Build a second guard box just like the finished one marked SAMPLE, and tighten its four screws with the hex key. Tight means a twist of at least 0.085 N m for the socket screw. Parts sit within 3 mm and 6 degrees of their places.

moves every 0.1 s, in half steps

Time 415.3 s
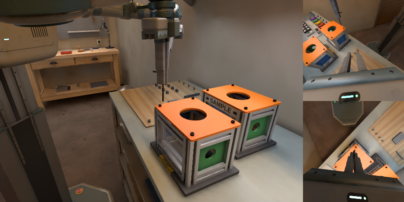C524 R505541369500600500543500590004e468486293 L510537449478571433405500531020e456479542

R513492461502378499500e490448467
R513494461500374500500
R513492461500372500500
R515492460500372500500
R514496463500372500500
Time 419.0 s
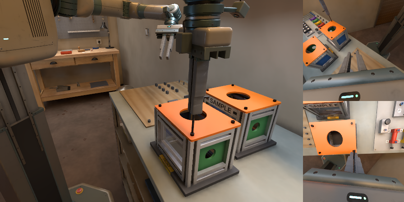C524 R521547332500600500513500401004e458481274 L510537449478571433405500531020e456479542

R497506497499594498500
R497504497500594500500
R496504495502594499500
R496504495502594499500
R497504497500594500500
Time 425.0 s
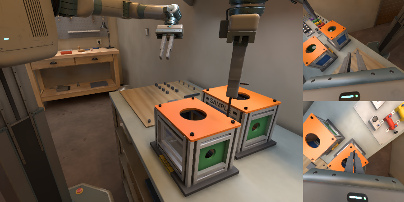C524 R546542344500600501463501407004e471477301 L510537449478571433405500531020e455479542

R523510512499392498500
R519516509499418498500
R513516505499448498500
R507510501499474498500
hold
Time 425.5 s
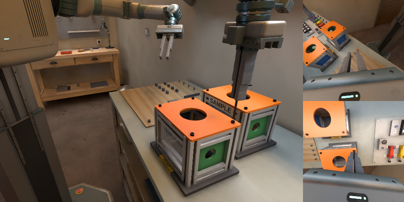C524 R551545346501600500520500402004e473478307 L510537449478571433405500531020e455479542

hold
R496496500500500500500
hold
hold
R495500498
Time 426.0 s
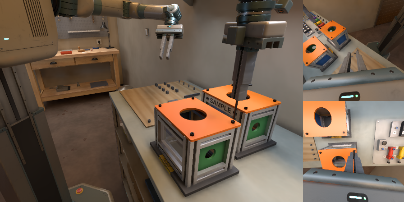C524 R551545346501600500521500402004e473478308 L510537449478571433405500531020e455479542

R494502496
R493504494
R494504496
R495504498500516500500
R496504500500548500500
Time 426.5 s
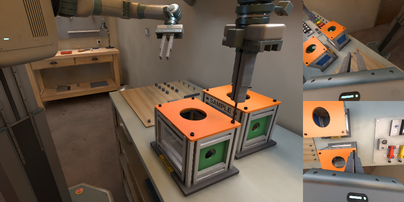C524 R551547345501600500516500401004e473479307 L510537449478571433405500531020e455479542

R497504499500576500500
R497506497500590500500
R496506495502592499500
R496504495502594499500
R494500496502594499500
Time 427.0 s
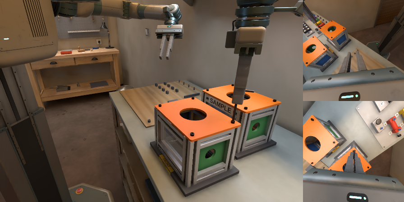C524 R551548345501600500456501410004e473480307 L510537449478571433405500531020e456479542

R495502498500594500500
R495502498500594500500
R497502497501594502500
R497502497501594502500
R495504498500594500500
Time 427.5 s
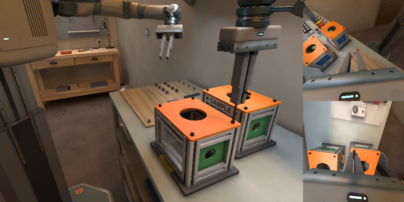C524 R550548345500600500408500462004e473480307 L510537449478571433405500531020e456479542

R495504498500594500500
R494502496502594499500
R493504499502594499500
R493504499500594500500
R494502501500594500500
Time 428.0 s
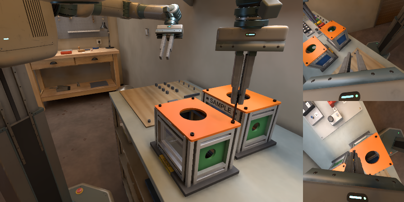C524 R550548345501600500408501540004e473480306 L510537449478571433405500531020e456479542

R494504501500594500500
R493504499502594499500
R494504501502594499500
R496502500503594501500
R496504500501594502500
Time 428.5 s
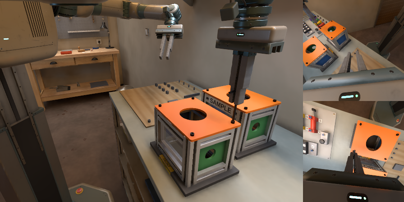C524 R550548345501600500458500591004e473481306 L510537449478571433405500531020e456479542

R496504500501594502500
R496504502500594500500
R496504500502594499500
R496504500502596499500
R496504500502596499500
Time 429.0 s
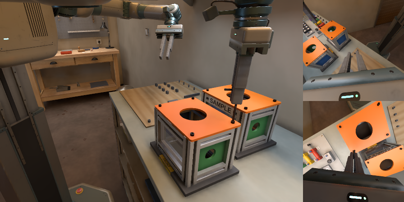C524 R550548345501600500528500596004e473481306 L510537449478571433405500531020e456479542

R496504502500596500500
R497498497500470500500
R497498497
hold
hold
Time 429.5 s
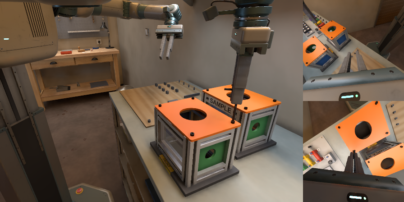C524 R550548345500600500524500597004e473481307 L510537449478571433405500531020e456479542

hold
R496490500499508498500
R496484500499516498500
R497476497502516499500
R496472500502506499500
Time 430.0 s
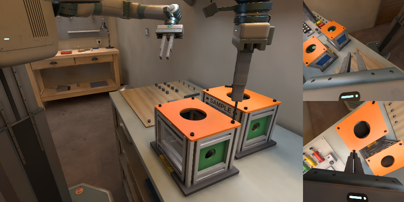C524 R550545345501600500531500595004e473480306 L510537449478571433405500531020e455479542

R492474510500488500500
R488476521500468500500
R485480529500438500500
R480486533500410500500
R477490537500390500500
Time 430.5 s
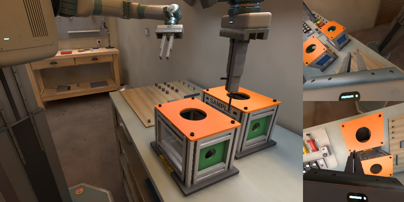C524 R548541351501600500489500599004e473478307 L510537449478571433405500531020e455479542

R476492539500380500500
R478494539500374500500
R478496539500374500500
R481496540501372502500
R479496540501372502500
